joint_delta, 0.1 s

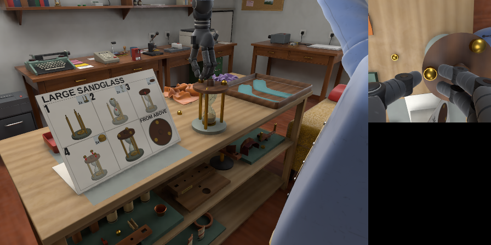R joints 138 34 -118 110 -79 37 -11, 684 -184 228, 0 0 -100, -98 18 0, 25, tips 0 -24 176, 15 23 178, -15 23 178. Torso joints 439. Base. Camera 25 578 493, 63 -64 -44, -71 -70 -1

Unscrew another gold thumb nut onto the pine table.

R511497485502511504744501t500499500i500500500m500500500 B500500500
